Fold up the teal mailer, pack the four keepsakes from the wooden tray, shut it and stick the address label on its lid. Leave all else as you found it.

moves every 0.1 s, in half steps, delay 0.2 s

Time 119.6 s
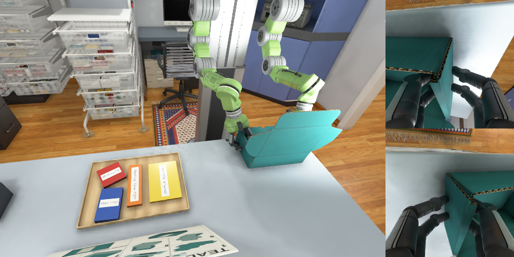C541 R561644390534592481592471526004t518493640i518512643m482512644r482492640e522599476 L620646397489590458598517510003t519508640i518489642m482490642r482509641e616601499

Rt500510495i500474484 L501520502
L501516502
L503510500
L504504502t500487494i500525486m500526485r500477487
Rm500470480 L504502502t500494497i500513494m500513494r500488495
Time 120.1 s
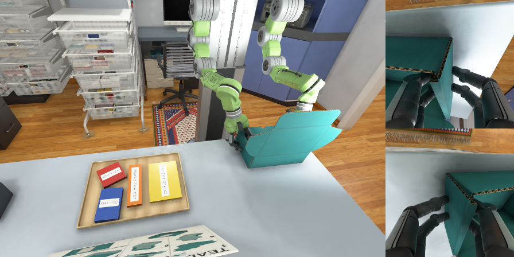C541 R561644390534592481592471526003t518493640i518512643m482512644r482492640e522599476 L620646397489590459598517510003t519508640i518489642m482490642r482509641e616601499

Lt500500499i500501500m500501500r500499500
Lt500501500i500499500m500499500r500501500
Lt500501500i500499500r500501500
Lt500502500i500499499m500499499r500502500
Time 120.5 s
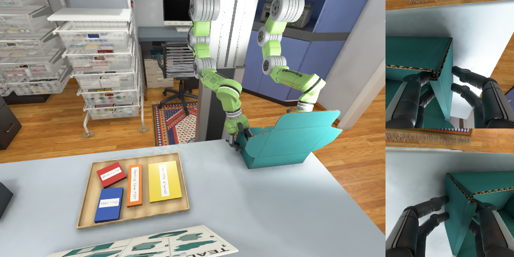C541 R561645390534592481592471525003t518493640i518512643m482512644r482492640e522599476 L620646397489591459598517510005t518509641i518488643m482488643r482509641e616601499

Lt500503500i500499499m500499499r500503500
Lt500509503i500491502m500491502r500510503
Lt500511505i500488504m500488504r500512504
Lt500511505i500488504m500488504r500512504
Lt500508503i500494502m500494502
